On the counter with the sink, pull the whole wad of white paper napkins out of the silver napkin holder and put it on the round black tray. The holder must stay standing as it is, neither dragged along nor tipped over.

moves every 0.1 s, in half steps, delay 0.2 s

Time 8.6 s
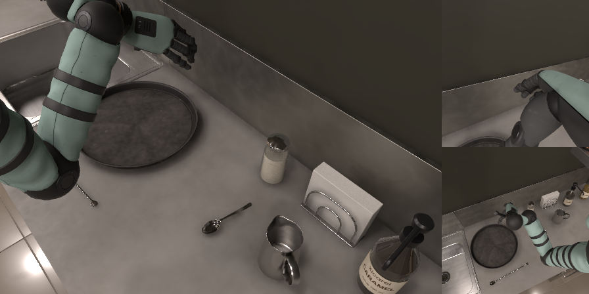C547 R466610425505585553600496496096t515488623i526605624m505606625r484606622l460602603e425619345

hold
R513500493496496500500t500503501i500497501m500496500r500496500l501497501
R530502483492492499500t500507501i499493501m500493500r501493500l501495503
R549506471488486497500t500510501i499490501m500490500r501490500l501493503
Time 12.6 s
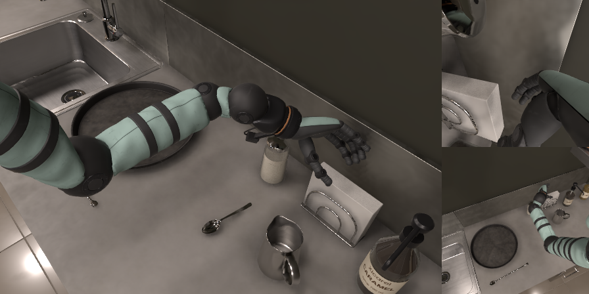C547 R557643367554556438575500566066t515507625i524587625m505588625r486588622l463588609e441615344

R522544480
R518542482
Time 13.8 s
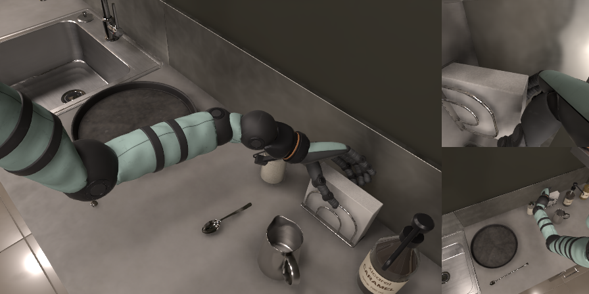C547 R562655362554556438575500566064t515507625i524585625m505587625r486587622l464586609e443614342

Rt500504500i500496500m500495500r500495500l501495500
Rt500504500i500495500m500495500r500495500l501495500
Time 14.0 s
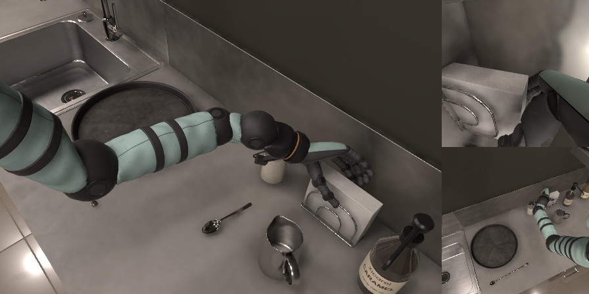C547 R562655362554556438575500566059t515509625i524582626m505584625r486584622l464583609e443614342

Rt500504500i499495500m500495500r500495500l501495500
Rt500504500i499494500m500495500r500495500l501495500
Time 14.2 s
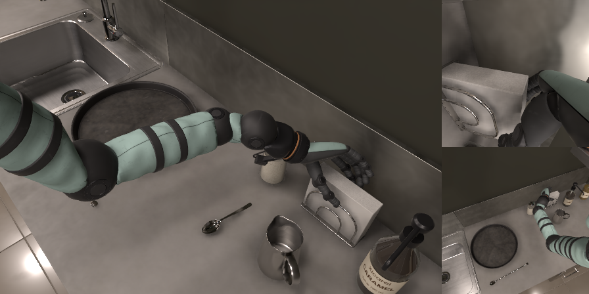C547 R562655362554556438575500566053t515512625i523579626m505580625r486580622l465579609e443614342

Rt500504500i499494500m500495500r500495500l501495500
Rt500504500i499493500m500495500r500495500l501495500
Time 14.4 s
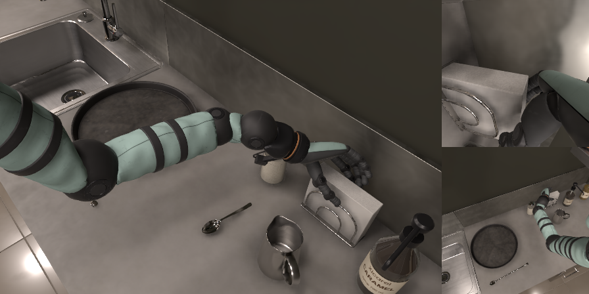C547 R562655362554556438575500566047t515514625i523576626m505577625r487577622l466576609e443614342

Rt500505500i499493500m500495500r500495500l501495500
Rt500505500i499493500m500495500r500495500l501495500
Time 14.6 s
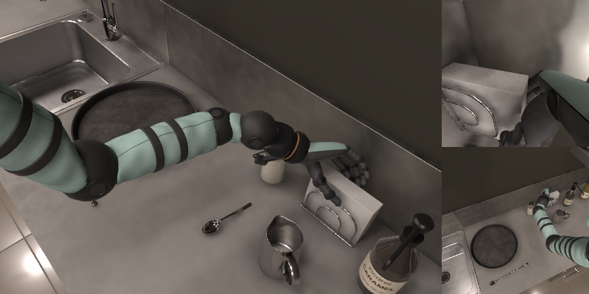C547 R562655362554556438575500566043t515516625i523573626m505574625r487575622l466573609e443614342

Rt500501500i500498499m500495500r500495500l501495500
Rm500495500r500495500l501495500
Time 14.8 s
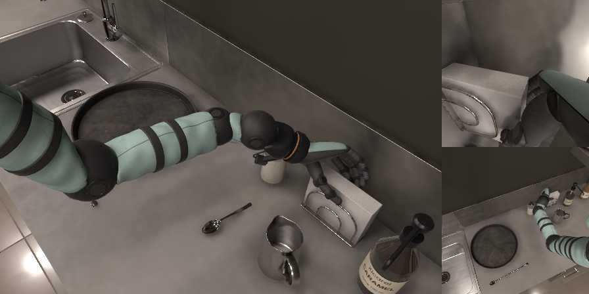C547 R562655362554556438575500566036t515518625i522568626m505571625r487571622l467570609e443614342

Rm500495500r500495500l501495500
R500490500t500510498i499493499m500499499r501494500l501496500
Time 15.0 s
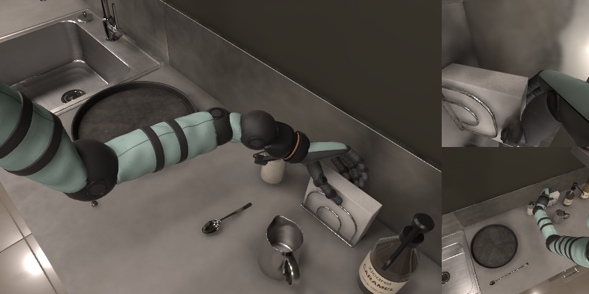C547 R562655362554556438575500566034t515519625i522568626m505568625r487569622l468567609e443614342

R500478500t501524494i499487497m500496498
R500464500t503536489i498482495m500493497
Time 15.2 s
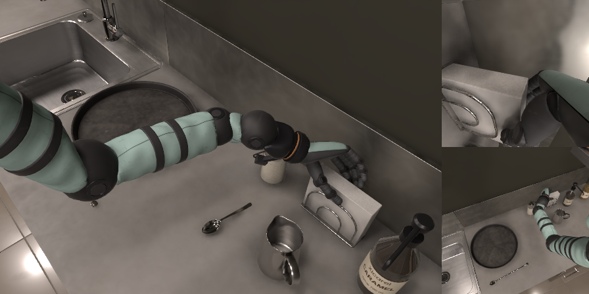C547 R562655362554556438575500566034t515518625i522567625m505567626r488565622l468564609e443614342

R500452500t503536488i498480493m500491496r500494498
R500440500t504534488i498478492m500489496r501493498l500499500
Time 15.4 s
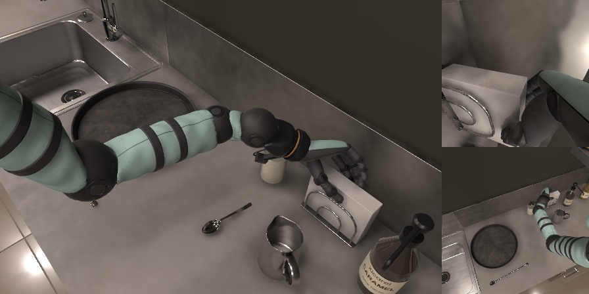C547 R562652362554556438575500566030t515521624i522566626m505567625r488563622l469562609e443614342

R500432500i498477492m500488495l500498500
R502430500
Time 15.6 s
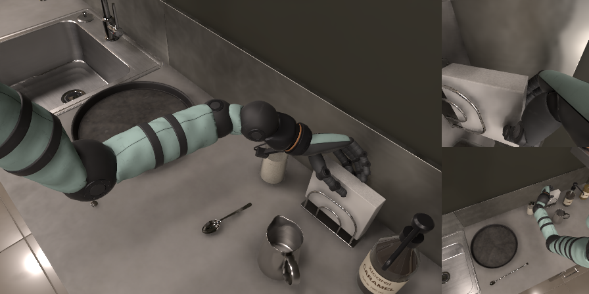C547 R562646362554556438575500566027t515525624i522566626m505567625r488562622l469562609e443614342

R502432500m500489496
R500440500
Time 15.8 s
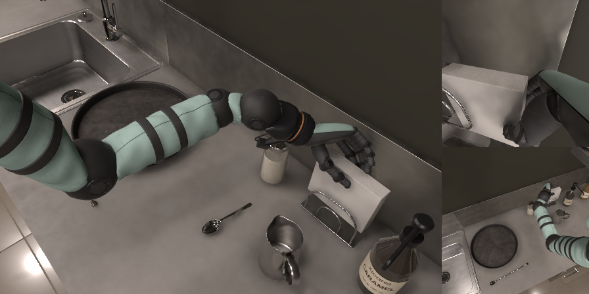C547 R562640362555556438575500566026t515525624i522565626m505566625r488562622l469561609e444614342

R500454500
R500474500
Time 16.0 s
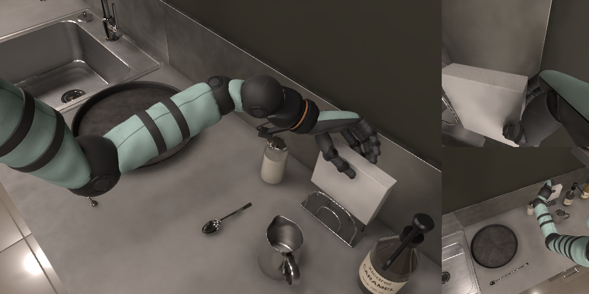C547 R562632362555556438575500566026t515524624i522565626m505565625r488561622l469560609e445613344

hold
hold
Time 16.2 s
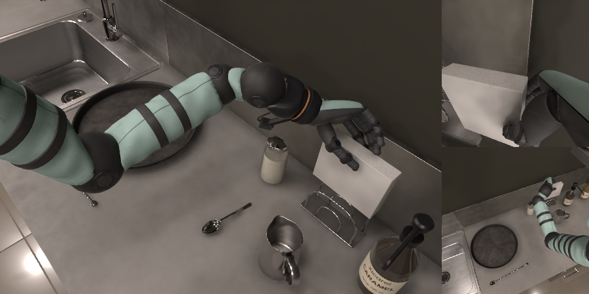C547 R562626362555556438575500566026t515524624i522565626m505565625r488561622l469560609e446612345

hold
R491482507500496500500
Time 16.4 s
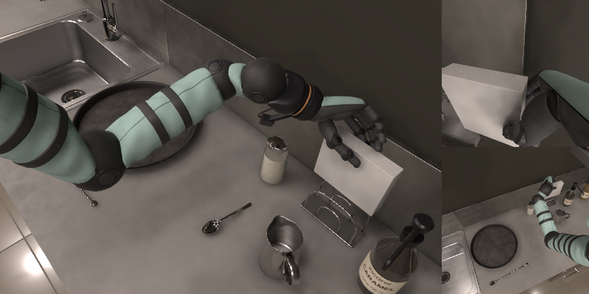C547 R562626362554556438575500566026t515524624i522565626m505565625r488561622l469560609e446612345

R479464514498490498500
R463460525498486498500
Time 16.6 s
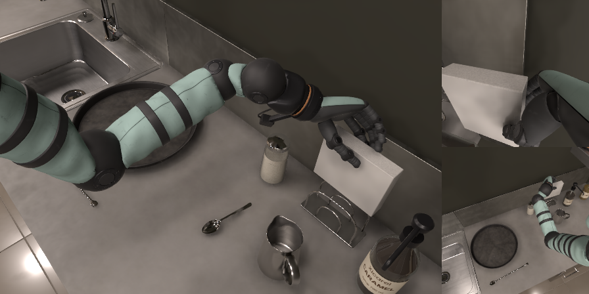C547 R562626362554556438575500566026t515524624i522565626m505565625r488561622l469560609e446612345

R451462533500484500500
R437466546500482500500i498479492m500490496r500494498
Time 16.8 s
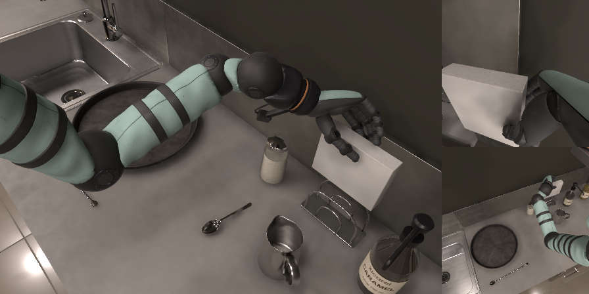C547 R559621364558555440572500570026t515524624i522565626m505565625r488561622l469560609e444613345

R426472553500480498500
R420480556500480498500
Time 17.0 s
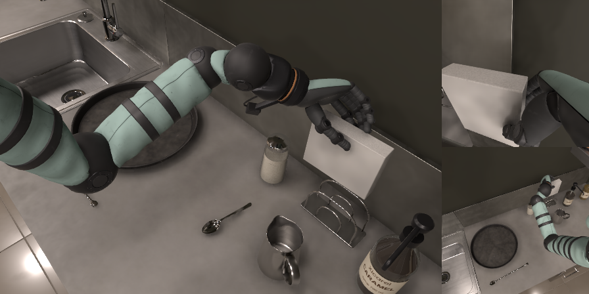C547 R553617369562555445567499574026t515524624i522565626m505565625r488561622l469560609e440615345

R418486558500480500500
R416490560500480500500
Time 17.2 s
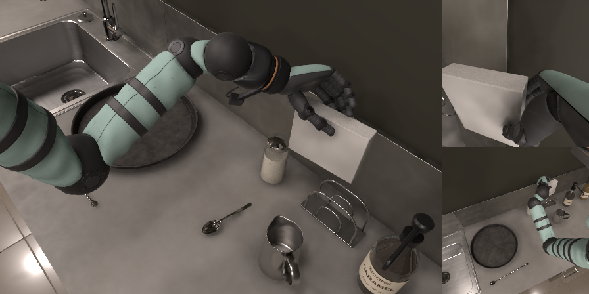C547 R544614375567555450561499579026t515524624i522565626m505565625r488561622l469560609e435616345

R416494560500480500500
R414496558500480500500
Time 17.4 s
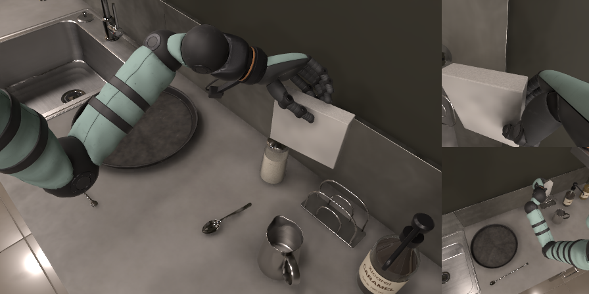C547 R535613382571555455554498584026t515524624i522565626m505565625r488561622l469560609e431618345

R414496558502480500500
R414500556502480500500
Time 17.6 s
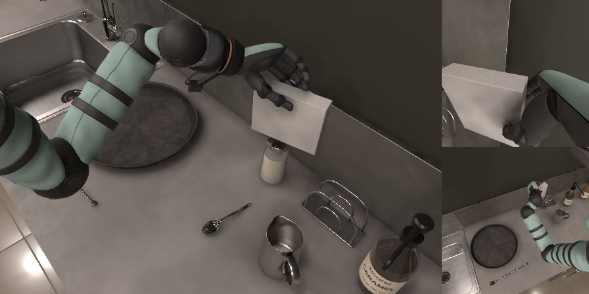C547 R528612387573555460549498587026t515524624i522565626m505565625r488561622l469560609e428618345

R414502554502480498500
R412504554500480498500
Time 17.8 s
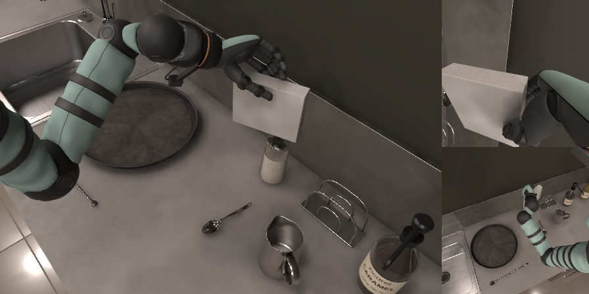C547 R516612396577555467540497591026t515524624i522565626m505565625r488561622l469560609e422620344

R412504554500480500500
R413506552502480500500
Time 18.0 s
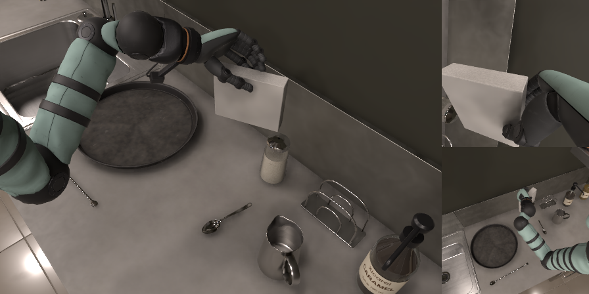C547 R509612400579554472535497594026t515524624i522565626m505565625r488561622l469560609e420620343

R411510550502482500500
R411516548500482500500
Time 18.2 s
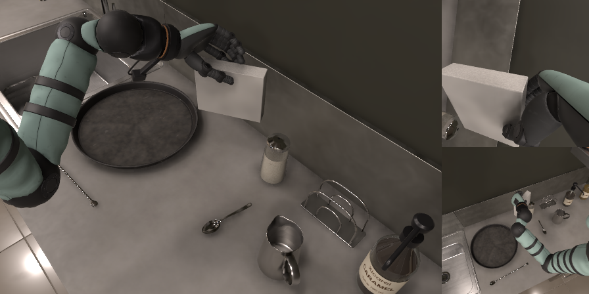C547 R497613408582554480526496597026t515524624i522565626m505565625r488561622l469560609e415621342

R413520548500482500500
R413528544500482500500
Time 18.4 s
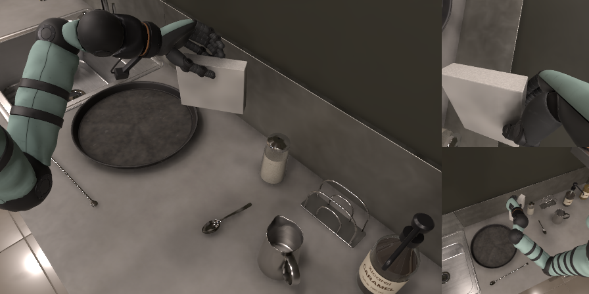C547 R487614414583554486519496598026t515524624i522565626m505565625r488561622l469560609e412621340

R414534542500482502500
R416544536500482502500r500493497
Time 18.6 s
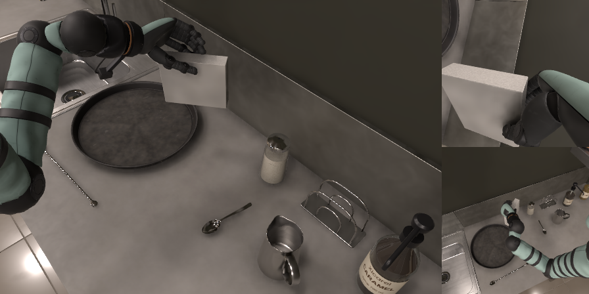C547 R480616418584554491514496599026t515524624i522565626m505565625r488561622l469560609e411622340

R418550534498482502500
R421558530498484504500
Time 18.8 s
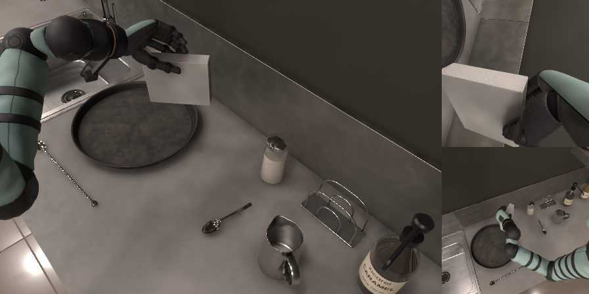C547 R468621425584554498505496600026t515524624i522565626m505565625r488561622l469560609e408623336

R425560531498484504500
R431568523498484502500
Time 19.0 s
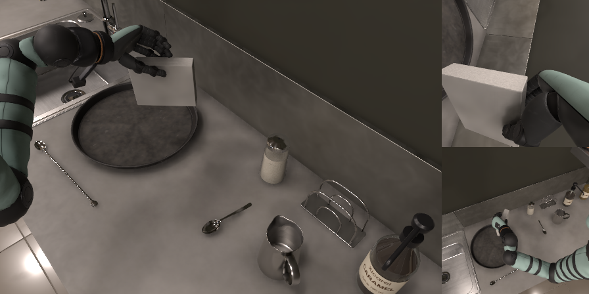C547 R461625427584554501500497600026t516524624i522565626m505565625r488561622l469560609e407623334

R442570520498486502500
R456568514498486502500
